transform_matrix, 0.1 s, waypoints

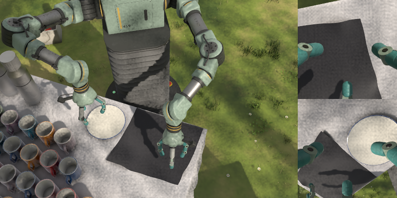R 505 -249 209, 16 1 -99, -91 39 -14, 78, tips 0 -47 147, 41 23 147, -41 23 147. L 699 61 71, 43 -11 -90, 87 -21 44, 80, tips 0 48 147, 41 -24 147, -41 -24 147. Camera 1193 -54 1278, -56 4 -83, 15 99 -5
right matrix: -0.388 -0.908 0.157 0.505 -0.919 0.395 0.013 -0.249 -0.074 -0.139 -0.987 0.209; gripper: 0.078; thumb: 0.000 -0.047 0.147; index: 0.041 0.023 0.147; middle: -0.041 0.023 0.147
left matrix: 0.240 0.872 0.427 0.699 0.971 -0.212 -0.114 0.061 -0.009 0.442 -0.897 0.071; gripper: 0.080; thumb: 0.000 0.048 0.147; index: 0.041 -0.024 0.147; middle: -0.041 -0.024 0.147

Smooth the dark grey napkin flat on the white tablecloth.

right matrix: -0.415 -0.896 0.157 0.548 -0.908 0.419 -0.013 -0.199 -0.054 -0.148 -0.988 0.157; gripper: 0.080; thumb: 0.000 -0.048 0.147; index: 0.042 0.024 0.147; middle: -0.042 0.024 0.147
left matrix: 0.249 0.850 0.465 0.693 0.968 -0.213 -0.129 0.063 -0.010 0.482 -0.876 0.071
